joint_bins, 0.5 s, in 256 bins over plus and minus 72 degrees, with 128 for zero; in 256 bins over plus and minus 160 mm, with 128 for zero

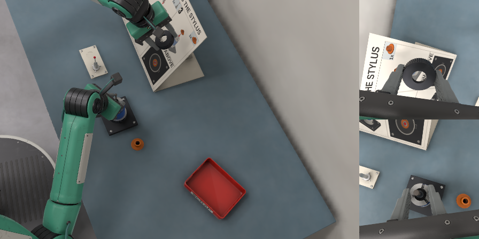R joints 36 19 -53 112 -152 85 26, 560 6 124, 45 32 -83, 59 -81 1, 32. L joints 63 25 -55 92 44 -88 151, 730 111 246, 50 -10 -86, -86 -20 -47, 54. Torso joints 747. Camera 483 -502 1232, 21 34 -92, 95 -28 11

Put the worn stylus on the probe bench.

129 128 129 129 129 130 128 17 128 128 128 128 128 128 128 106 128
